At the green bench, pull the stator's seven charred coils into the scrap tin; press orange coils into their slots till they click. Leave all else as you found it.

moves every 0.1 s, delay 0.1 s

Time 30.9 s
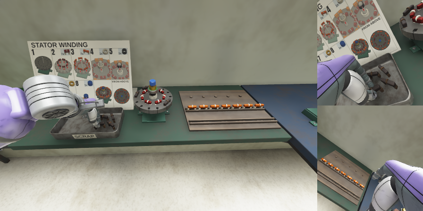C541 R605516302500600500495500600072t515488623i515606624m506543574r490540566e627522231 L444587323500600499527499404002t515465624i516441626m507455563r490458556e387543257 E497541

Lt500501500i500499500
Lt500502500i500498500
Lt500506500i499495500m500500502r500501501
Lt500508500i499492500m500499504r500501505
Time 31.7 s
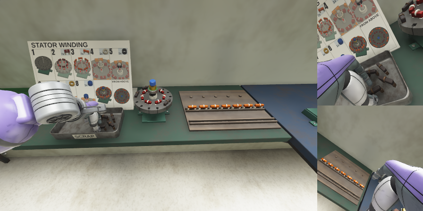C541 R605516302500600500495500600072t515488623i515606624m506543574r490540566e627522231 L444588323500600500527500404013t515473624i515434626m506457571r490460564e387543257 E497541

L500490501t500497500i500503500m500500503r500500502
L500480501t501491498i501508498m500500501
L504469505500499500500t500499500i500502500m500500501r500500501
L514459513500497500500t500497499i500504499
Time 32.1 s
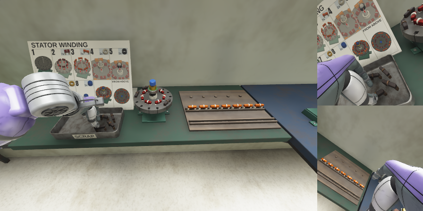C541 R605516302500600500495500600072t515488623i515606624m506543574r490540566e627522232 L445577325501600500528500404006t515469624i516438625m506457574r490460566e388541259 E497541

L525459523500495501500t501488497i502513496m500500498r500500498e527485539
L535467534500493501500t500499500i500500501m500499501r499500500e540485548
L541478540500493500500t501495499i501505499m500499500r500500499e548489547
L545485542500493500500t499507502i498492502m500500502r500500501e553491543
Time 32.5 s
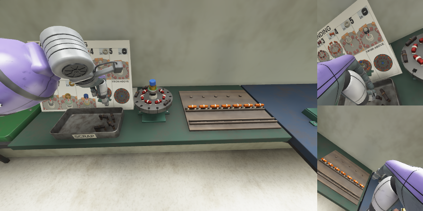C541 R605516302500600500495500600072t515488623i515606624m506543574r490540566e627522231 L458565337500600499536499407000t516464623i516443625m506456574r490460565e403535278 E497541

L546488542501492500500i499495501e555490537
L545489541501493500500
L543491540501494500500
L539495537501495500500
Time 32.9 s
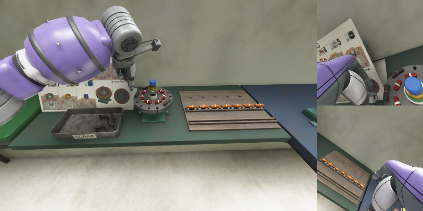C541 R605516302500600500495500600072t515488623i515606624m506543574r490540566e627522231 L480560357500600499546499411006t515468624i515438626m506457575r490460566e428531292 E497541

L529502529
L516510517
L506513508
L501509503
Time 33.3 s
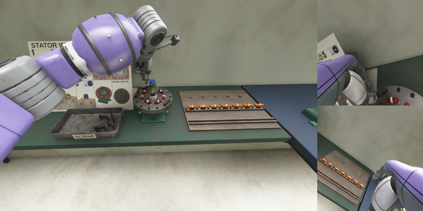C541 R605516302500600500495500600072t515488623i515606624m506543574r490540566e627522231 L486563363500600499547499412006t515468624i515438626m506457575r490460566e440531295 E497541

hold
hold
L499500500
hold
L499500500
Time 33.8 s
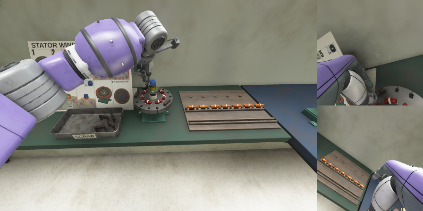C541 R605516302500600500495500600072t515488623i515606624m506543574r490540566e627522231 L486564364500600500547500412006t515468624i515438626m506457575r490460566e440531295 E497541

L499500500
hold
hold
L502506502
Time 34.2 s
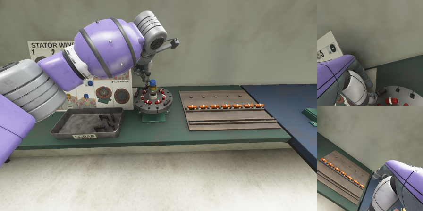C541 R605516302500600500495500600072t515488623i515606624m506543574r490540566e627522231 L486564364500600500547500412006t515468624i515438626m506457575r490460566e440531295 E497541

L504513503
L504517502
L502516501t500497500i500503500
L500511500t500495500i500506500e500502501
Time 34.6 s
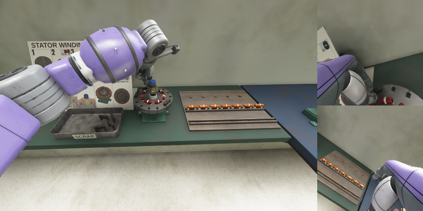C541 R605516302500600500495500600072t515488623i515606624m506543574r490540566e627522231 L487570365500600500547500412005t515468624i515439626m506457575r490460566e441534295 E497541

L500506500t500495500
Lt501501500i501506500
Lt502489496i502512495m500500498r500500499
Lt503477491i504523489m500500497r500500497
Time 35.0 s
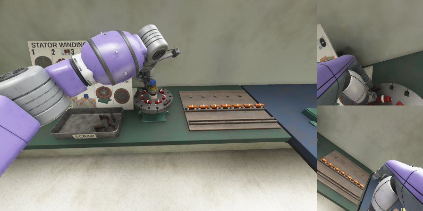C541 R605516302500600500495500600072t515488623i515606624m506543574r490540566e627522231 L487571365500600500547500412001t514466624i516443626m506457574r490460565e440534295 E497541

Lt505468485i507531483m500500497
L500500500i505530484m500500497r500500497
L501498501m500500497r500500497
L501496500m500500497
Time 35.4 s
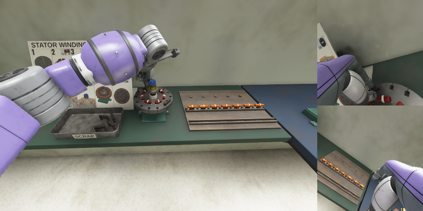C541 R605516302500600500495500600072t515488623i515606624m506543574r490540566e627522231 L487571365500600500547500412000t515464624i516444625m506456570r490460562e440534295 E497541

L501493500m500500497r500500497
L501489501
L500483500m500500497r500499497
L498478498
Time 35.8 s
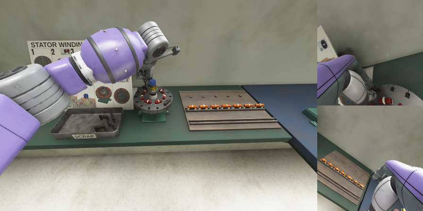C541 R605516302500600500495500600072t515488623i515606624m506543574r490540566e627522231 L487567365500600500547500412000t515464624i516444625m507456567r490459558e441532295 E497541

L492479496500499500500m500500497r500499498
L478485493500498500500
L462493488500497500500
L450501482499495500500m500499498r500498499e455503487
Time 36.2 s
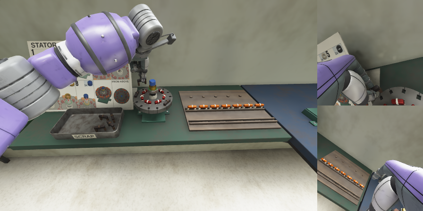C541 R605516302500600500495500600072t515488623i515606624m506543574r490540566e627522231 L478560361500600501549501413000t515464624i516444625m507456564r490458556e432530293 E497541

L445506477499494500500e450505482
L446509471499494500500e449508477
L448513466499493500500e451510473
L449514464500493500500
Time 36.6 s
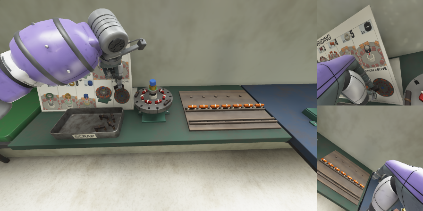C541 R605516302500600500495500600072t515488623i515606624m506543574r490540566e627522231 L455564349501600501557500418000t515464624i516444625m507455563r490456555e411533283 E497541

L451516463499493501500
L457522465499494500500
L464530468499494500500
L477538479
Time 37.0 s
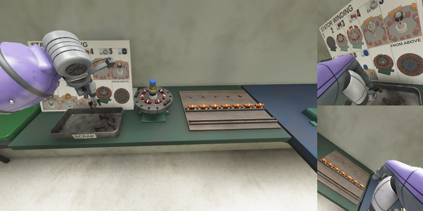C541 R605516302500600500495500600072t515488623i515606624m506543574r490540566e627522231 L435575333500600501565501424000t514464624i516444625m507455563r490456555e394539268 E497541

L489543489499498500500t504477491i504523489e490513485
L497535497t501492498i501508497
L500523499t500501500i500499500
L500512499t500501500i500499500
